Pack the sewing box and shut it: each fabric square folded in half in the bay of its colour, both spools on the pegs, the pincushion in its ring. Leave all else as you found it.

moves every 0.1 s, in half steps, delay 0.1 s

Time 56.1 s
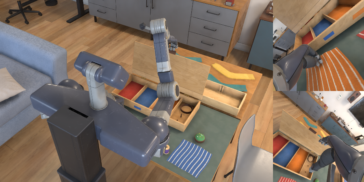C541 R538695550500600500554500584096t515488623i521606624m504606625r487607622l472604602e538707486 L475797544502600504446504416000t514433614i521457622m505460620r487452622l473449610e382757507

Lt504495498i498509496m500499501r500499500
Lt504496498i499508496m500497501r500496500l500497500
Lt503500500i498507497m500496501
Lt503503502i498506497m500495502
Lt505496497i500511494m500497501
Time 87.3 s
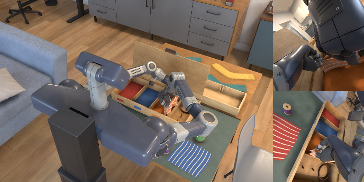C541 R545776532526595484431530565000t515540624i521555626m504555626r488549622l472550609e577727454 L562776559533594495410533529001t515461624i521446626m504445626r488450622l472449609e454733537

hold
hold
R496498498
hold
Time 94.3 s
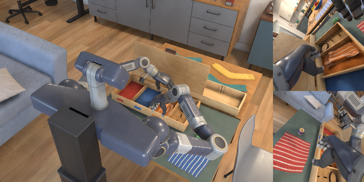C541 R531765510501600500427501568050t514515624i521579626m504579626r487580622l473582610e584737429 L545773562519597514410512541040t515480624i521425625m504425625r488424622l472422609e439727543

L532548501509502503500m500501500
L530552502508500505500i500499500m499500500r500501500l500501500
L520548501t500496500i500502500m500501500
L510542501503500501500t500499500m500502500r500501500l500502500
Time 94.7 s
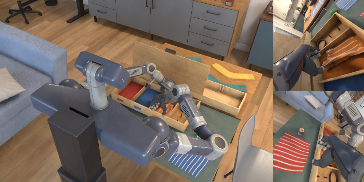C541 R531765510501600500427501568050t514515624i521579626m504579626r487580622l473582610e584737429 L552784563516597520410506543041t515481624i521425625m504425625r488425622l472423609e449729540

L503530501t500496500m500501500
L499520498t500501500m500501500
L499510498
hold
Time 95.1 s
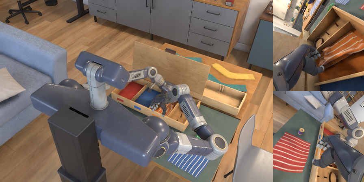C541 R531765510501600500427501568050t514515624i521579626m504579626r487580622l473582610e584737429 L553790563515597520410505543036t515478624i521427625m504426625r488426622l472424609e452732538

hold
hold
L498506497t500499500r500504500l500503500
L501512497502500499500t500494499i500502500m500501500r500506500l500505500
L504514495t500495500i500504500m500505500
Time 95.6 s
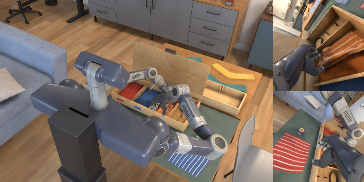C541 R531765510501600500427501568050t514515624i521579626m504579626r487580622l473582610e584737429 L553792563516597521410505543037t515479624i521427625m504427625r488428622l472426609e453733537

L503510493r500504500l500504500
L500506496t500498500i500504500m500505500
L499502498i500501500m500501500r500503500l500504500
Lt500494499i500503500m500501500r500503500
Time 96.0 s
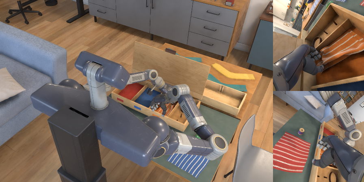C541 R531765510501600500427501568050t514515624i521579626m504579626r487580622l473582610e584737429 L554794563516596521410505543027t515474624i521432625m504432625r488433622l472431609e453734536

Lt500501500i500499500l500503500
Lt500497500i500502500m500502500r500503500l500503500
Lt500501500i501500500m500501500r500502500l500502500
Lt500496500i500503500
Lt500501500i500500501r500496500l501496500
Lt500502501
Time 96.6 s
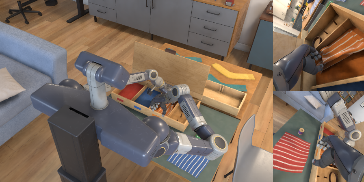C541 R531765510501600500427501568050t514515624i521579626m504579626r487580622l473582610e584737429 L554794563516596521410505543023t515472624i521433625m504433625r488437622l472435609e454735536

L497500499i500499500l500496500
L497502499
hold
L499500498
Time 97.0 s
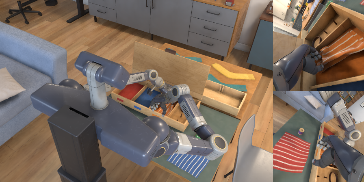C541 R531765510501600500427501568050t514515624i521579626m504579626r487580622l473582610e584737429 L554795563516596521410505543025t515473625i521433625m504433625r488433622l472431609e454735536

L499502498
hold
L499502498
hold
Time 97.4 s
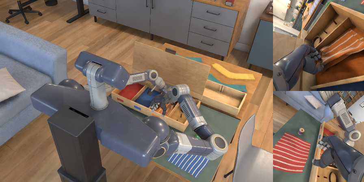C541 R531765510501600500427501568050t514515624i521579626m504579626r487580622l473582610e584737429 L555795563516596521410505543025t515474625i521433625m504433625r488433622l472431609e454735536

hold
L497502499t500503499i500496500m500496500r500496500l500496500
L494502502t500504499i500495500
L491502504i500495500
L491500504t500509500i500491500m500495500r500495500l500495500
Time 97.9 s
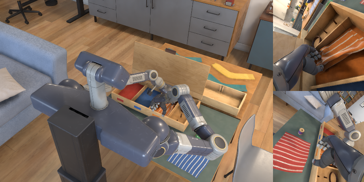C541 R531765510501600500427501568050t514515624i521579626m504579626r487580622l473582610e584737429 L554795563516596521410505543029t515475624i521431625m504430625r488430622l472428609e454735536

L489500505t500509500
L489500505t500513500i500489500m500492500r500492500l500493500
L491500504m500495500r500495500
L489502502t501513500i500493500m500493500r500493500l500493500
